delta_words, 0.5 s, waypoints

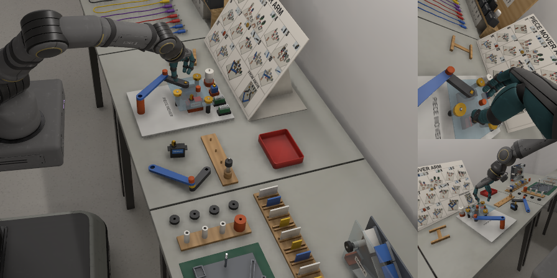R -42 1011 1272, 0 100 0, 55 0 84, 37, tips 13 14 104, 18 64 105, 4 64 105. Camera 1134, 3 71 71, 100 -4 0

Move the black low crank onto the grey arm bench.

R left 6 down 9 away 46 tipaway 1 ccw 7 close 1t500500500i501500500m500500500
